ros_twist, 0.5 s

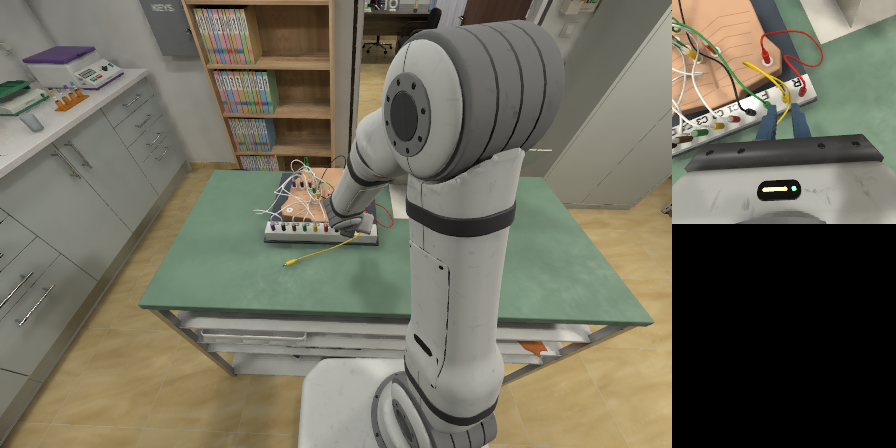R 518 92 112, 54 -19 -82, -33 -94 0, 20. Base. Head 0 48. Camera 4 150 690, 67 0 -74, 0 -100 0

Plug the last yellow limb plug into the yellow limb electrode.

twist: {linear: {x: -0.022, y: 0.055, z: 0.060}, angular: {x: 0.08, y: 0.28, z: -0.38}}
gripper: {position: 0.038}
cmd_vel: {linear: {x: 0.000, y: 0.000}, angular: {z: 0.000}}
head: {pan: 0.00, tilt: 0.00}
